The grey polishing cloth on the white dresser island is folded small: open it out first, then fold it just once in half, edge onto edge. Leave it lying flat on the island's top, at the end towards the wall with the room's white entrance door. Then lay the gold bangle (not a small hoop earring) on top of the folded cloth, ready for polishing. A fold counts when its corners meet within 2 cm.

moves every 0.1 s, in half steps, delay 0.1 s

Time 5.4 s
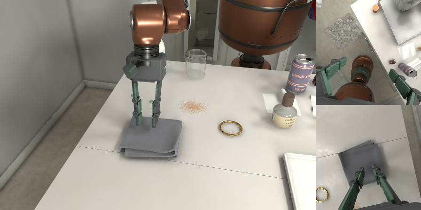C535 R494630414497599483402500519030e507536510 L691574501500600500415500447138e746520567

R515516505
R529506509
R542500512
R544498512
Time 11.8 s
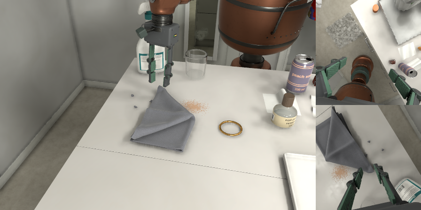C535 R502618464494599490415500552042e498514552 L691574501500600500415500447138e746520567

R486462419500508500500
R483492394503510500500
R481506379501512502500
R480514375500512500500
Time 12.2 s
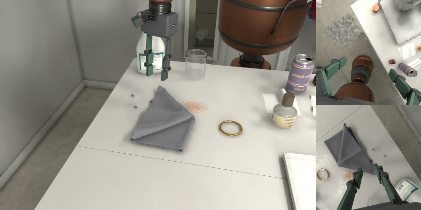C535 R500614451494599491417500556042e499519539 L691574501500600500415500447138e746520567

R479514373498512501500
R479514373498510501500
R479514373498510501500
R479514373497512503500
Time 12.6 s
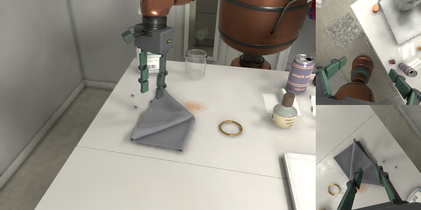C535 R496616429494600492421500561042e504529519 L691574501500600500415500447138e746520567

R480514381497512503500
R485510415
R492504457
hold
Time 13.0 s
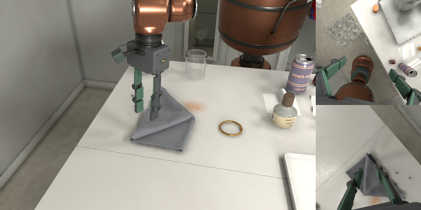C535 R493619411494600493425500566042e512539503 L691574500500600500415500447138e746520567

hold
hold
R479520481494500505500
R463542466491500508500 L500500500
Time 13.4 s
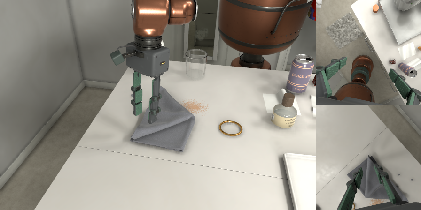C535 R493619410492599491425500566042e512539503 L691574501500600500415500447138e746520567

R459562467491500508500
R473566478494500505500e516526479
R487556490495500504500
R497542497
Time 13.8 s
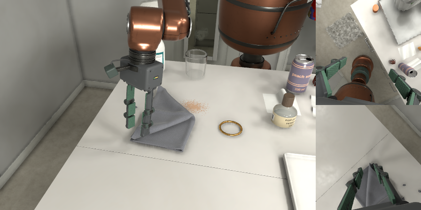C535 R487630405489599487425500566042e515544499 L691574501500600500415500447138e746520567

R498522501
R501512502500500500486
R498504501
R500502500500500500472
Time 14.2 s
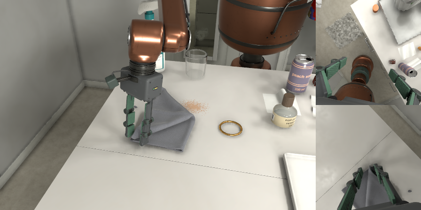C535 R487633405488598487425500566041e515545498 L691574501500600500415500447138e746520567

hold
R500502500500500500468
hold
R500502500
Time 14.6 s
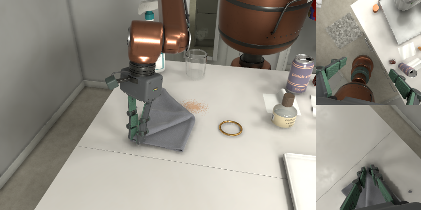C535 R487633405488598487425500566010e515546498 L691574501500600500415500447138e746520567

hold
hold
hold
R508482512498500501500
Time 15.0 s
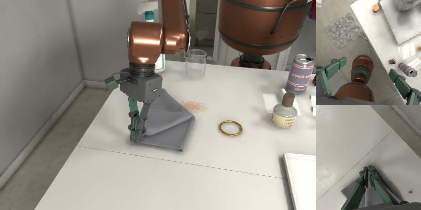C535 R487634405488598487425500566003e515546498 L691574501500600500415500447138e746520567

R515464524
R520446533
R525438539498500501500
R533428545
